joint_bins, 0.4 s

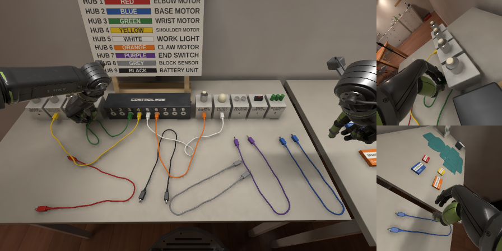R joints 122 71 -129 121 -112 104 -44, 384 -428 145, 3 0 -100, -1 -100 0, 23, tips 15 28 125, 24 66 126, 6 65 126, -10 41 66, -21 39 60. L joints 95 41 -119 82 -109 91 -40, 528 370 44, 3 0 -100, 9 -100 0, 5, tips 14 -36 124, 24 -58 126, 4 -56 125, -10 -43 56, -22 -42 51. Torso joints 389. Base. Head 0 52. Camera 98 -1 551, 62 0 -79, 0 -100 0

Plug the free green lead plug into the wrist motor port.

128 128 128 128 128 128 128 59 128 128 128 128 128 128 128 128 128 128 128 128 128 128 128 127 126 129 123 129 128 126 0 128 128 128 128 128 128 128 128 128 128 128 128 128 128 128 128 128 128 128 128 128
